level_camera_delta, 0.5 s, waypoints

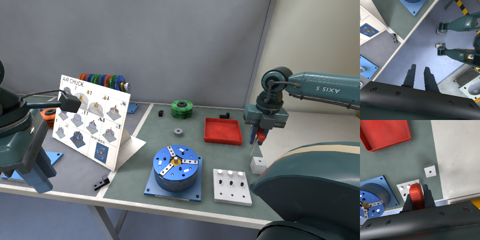R 254 368 415, -2 100 -4, 98 2 -18, 17. L -248 261 188, 0 100 0, 37 0 -93, 22. Base. Head -37 34. Camera 521, 0 57 82, 100 0 0

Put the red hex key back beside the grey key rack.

R540525510500493500483 L500501501500500500500 B500500500
